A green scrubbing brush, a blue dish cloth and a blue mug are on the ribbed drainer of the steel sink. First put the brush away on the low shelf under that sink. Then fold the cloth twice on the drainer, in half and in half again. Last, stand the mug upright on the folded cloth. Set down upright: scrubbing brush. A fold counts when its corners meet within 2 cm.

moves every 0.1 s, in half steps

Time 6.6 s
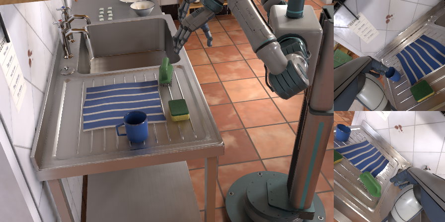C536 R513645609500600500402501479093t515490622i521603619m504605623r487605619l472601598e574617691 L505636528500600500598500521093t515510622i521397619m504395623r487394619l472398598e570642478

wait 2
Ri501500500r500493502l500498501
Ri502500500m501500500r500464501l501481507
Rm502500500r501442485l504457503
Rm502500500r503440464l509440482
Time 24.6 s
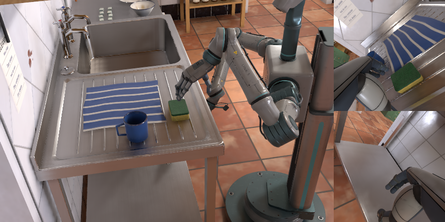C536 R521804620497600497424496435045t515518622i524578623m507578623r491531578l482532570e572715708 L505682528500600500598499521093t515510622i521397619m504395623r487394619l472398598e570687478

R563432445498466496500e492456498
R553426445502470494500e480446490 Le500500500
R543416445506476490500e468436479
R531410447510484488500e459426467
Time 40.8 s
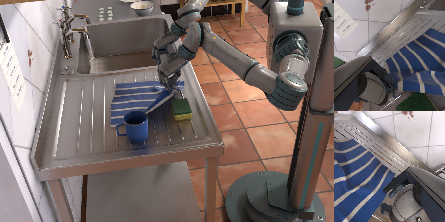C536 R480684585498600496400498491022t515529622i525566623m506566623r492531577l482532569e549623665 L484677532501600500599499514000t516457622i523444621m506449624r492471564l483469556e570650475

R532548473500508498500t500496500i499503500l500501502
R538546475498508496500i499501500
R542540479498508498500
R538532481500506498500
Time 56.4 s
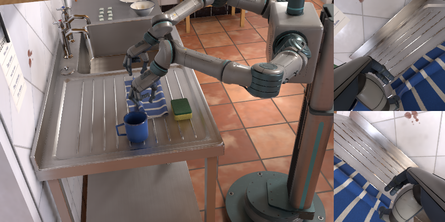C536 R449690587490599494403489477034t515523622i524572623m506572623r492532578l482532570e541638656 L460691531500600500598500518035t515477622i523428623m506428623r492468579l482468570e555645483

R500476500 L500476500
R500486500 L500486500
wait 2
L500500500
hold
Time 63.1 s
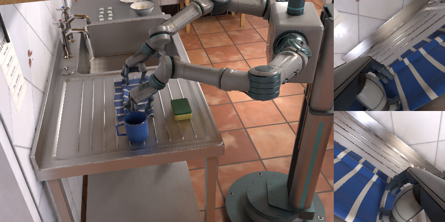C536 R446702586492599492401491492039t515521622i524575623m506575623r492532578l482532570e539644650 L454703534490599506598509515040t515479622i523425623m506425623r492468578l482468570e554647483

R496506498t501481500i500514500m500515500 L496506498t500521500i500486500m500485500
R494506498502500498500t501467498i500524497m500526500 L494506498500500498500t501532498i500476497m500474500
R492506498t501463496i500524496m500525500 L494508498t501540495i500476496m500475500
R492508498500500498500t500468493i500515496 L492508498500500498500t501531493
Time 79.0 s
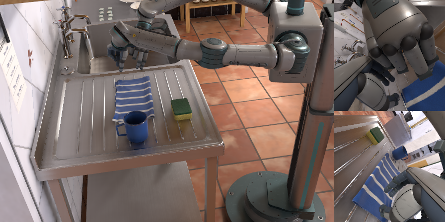C536 R453687594467594493508495400026t515527622i524568623m506568623r492531578l482532571e543629646 L433687590482598498518502402026t515473622i524432623m506432623r491469578l482468570e522649537

R502522500504496500500 L498522506500504502500
R500518498502498500500 L500518502
L500510498
R500502500
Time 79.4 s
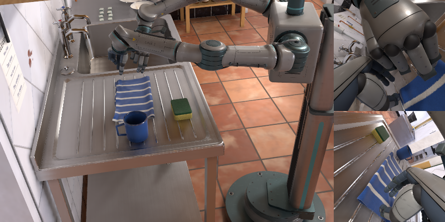C536 R453691594467594494510497401026t515527622i524568623m506568623r492531578l482532571e543631646 L432691590481598499517502401026t515473622i524432623m506432623r491469578l482468570e522651537

hold
hold
hold
L500500500
R500508498 L500508500
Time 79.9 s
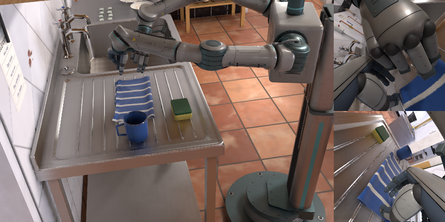C536 R453690594467594494510497401026t515527622i524568623m506568623r492531578l482532571e543631646 L432691590481598499517502401026t515473622i524432623m506432623r491469578l482468570e522651537

R500522496 L498520498
R498540494 L496538496
R498554494 L494550496
R498554494 L494552494
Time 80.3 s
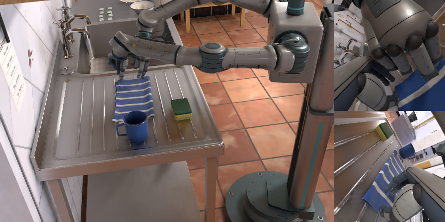C536 R453698593467594494510497401026t515527622i524568623m506568623r492531578l482532571e541634646 L432698590481598498517502401026t515473622i524432623m506432623r491469578l482468570e522654537

R498544494 L496542496
R498530496 L500530498
R500522500 L500516500
R500518500 L496514500
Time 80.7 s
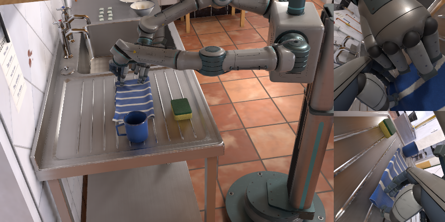C536 R453703592466594493510496401026t514527622i523567623m506568623r492531578l482532571e540637645 L432704589480598499517502401025t515472622i524432623m506432623r491469578l482468570e521656537

R498516500 L494516500
R498514500t502501500 L496516500
Ri502502501 Lt500501500
hold
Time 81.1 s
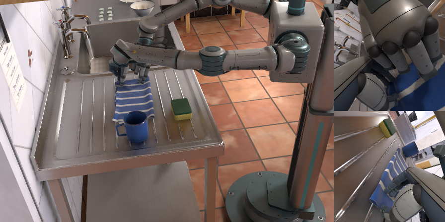C536 R453703592466594493510496401025t514527622i523567623m506568623r492531578l482532571e540637645 L432704589480598498517502401026t515473622i524432623m506432623r491469578l482468570e521656537

L496514500
Rt502500500i502503500
R500512500i502504500 L496512498
hold
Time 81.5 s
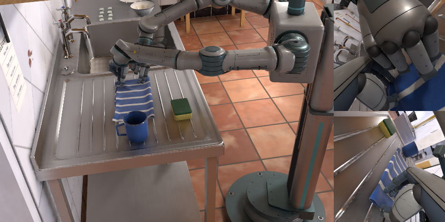C536 R453703592467594493510496401025t515527622i523567623m506568623r492531578l482532571e540637645 L432704589481598498517502401026t515473622i524432623m506432623r491469578l482468570e521656537

Rt501500500
Ri502504500
hold
hold
Li500499501
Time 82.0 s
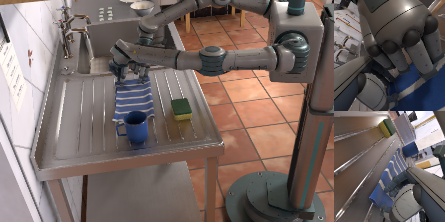C536 R453703592467594493510496401025t515528622i524568623m506568623r492531578l482532571e540637645 L432704589481598498517502401026t515473622i524432623m506432623r491469578l482468570e521656537

R498512500500498498500 L496512500498500498500
Rt500499500
Ri501502501 L496514500t501501501
R498512500500500498500i500502501 Li500497500
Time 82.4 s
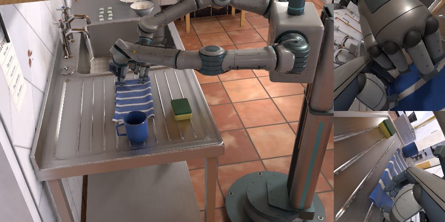C536 R453703592467594492510496401026t516528622i525569623m506568623r492531578l482532571e540638646 L432704589481598498517501401026t515473622i524434623m506432623r491469578l482468570e521656538

Lt501500501i500496500
R498514502 L496512498i500496499
hold
hold
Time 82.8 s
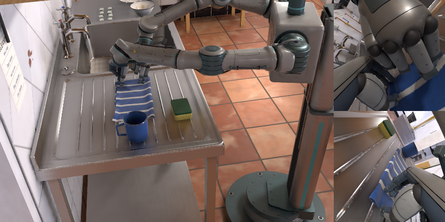C536 R453703592467594492510495401026t515527622i524568623m506568623r492531578l482532571e540638646 L432704589481598498517501401026t515473622i523431623m506432623r491469578l482468570e521656538

hold
Rt500499501 Li500501500
Ri500502500 Lt501501500i500502500
L496514500498500500500
L496512500496500498500
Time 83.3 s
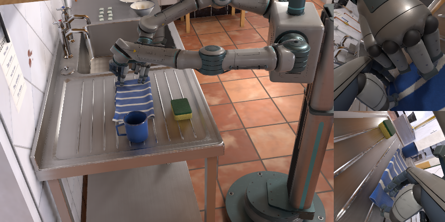C536 R453703592467594492510495401025t515528622i524569623m506568623r492531578l482532571e540638646 L432704589481598496517500401026t515473622i523432622m506432623r491469578l482468570e521656538

hold
Ri501501500 L496514498i501501501
Rt500498501
Ri501500500
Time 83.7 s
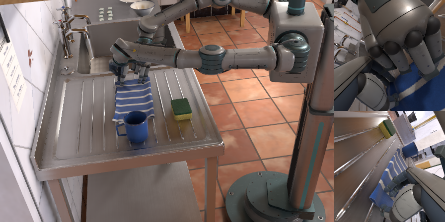C536 R453703592467594492510495401025t515528622i524569623m506568623r492531578l482532571e540638646 L432704589481598496517500401026t515473622i524432623m506432623r491469578l482468570e521656539

Rt501497501 L496514498
R498512500 L496514498498500500500
hold
Lt500499500i500499500
